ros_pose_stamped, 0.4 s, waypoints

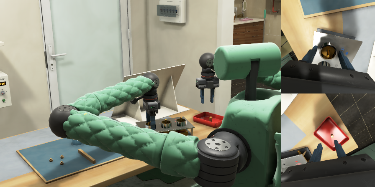R 450 -520 121, 0 0 -100, -71 -71 0, 40. L 574 -170 82, 0 0 -100, 73 -68 0, 69. Camera -335 1214 737, 55 -79 -29, -83 -56 -3
right_pose: {position: {x: 0.4499, y: -0.5200, z: 0.1215}, orientation: {x: -0.924, y: 0.383, z: 0.000, w: 0.000}}
right_gripper: {position: 0.0398}
left_pose: {position: {x: 0.5737, y: -0.1704, z: 0.0817}, orientation: {x: -0.917, y: -0.399, z: 0.001, w: 0.002}}
left_gripper: {position: 0.0693}

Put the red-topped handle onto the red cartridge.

right_pose: {position: {x: 0.4496, y: -0.5201, z: 0.1215}, orientation: {x: -0.924, y: 0.383, z: 0.000, w: 0.000}}
left_pose: {position: {x: 0.5733, y: -0.1706, z: 0.1033}, orientation: {x: -0.917, y: -0.399, z: 0.001, w: 0.001}}
